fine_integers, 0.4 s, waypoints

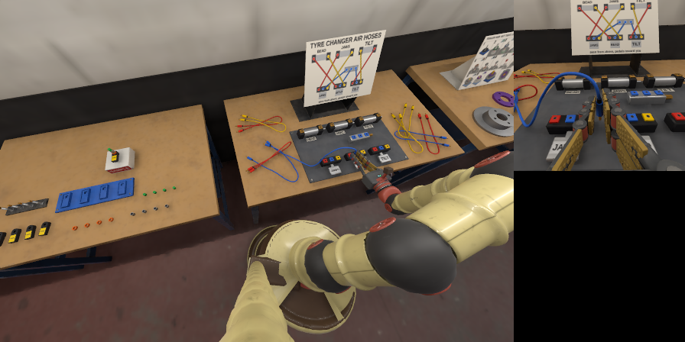R 538 -206 124, 88 41 -26, 42 -91 1, 12. Base. Camera 36 197 865, 41 8 -91, 18 -98 0
53775,-20571,12406,-22496,-5116,-17342,1150,0,0,0

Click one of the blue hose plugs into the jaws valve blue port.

52921,-16922,11396,-22560,-5033,-17272,15,-2,-11,-1
